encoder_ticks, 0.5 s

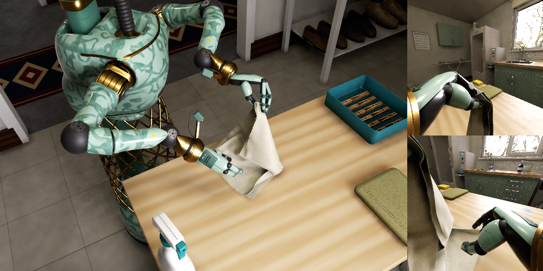R joints 153 76 13 127 -143 -36 128, 441 -250 856, 40 54 -74, 81 -59 1, 22, tips 13 15 104, 13 63 105, 5 37 62. L joints 114 -12 80 76 -136 -70 141, 493 -163 997, 51 -59 -63, -85 -43 -29, 0, tips 12 -31 106, 21 -38 104, 6 -41 106. Torso joints 566. Camera 591 -831 1626, -25 63 -73, 95 31 -6
3793,2911,2193,3491,418,1639,3507,22,13,15,104,13,63,105,5,37,62,3345,1917,2962,2918,497,1253,3658,0,12,-31,106,21,-38,104,6,-41,106,566

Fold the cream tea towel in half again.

3573,2775,2411,3641,308,1285,3940,17,13,20,105,13,59,105,5,37,62,3338,1922,2969,2897,510,1299,3623,0,15,-54,96,17,-30,100,4,-30,100,566
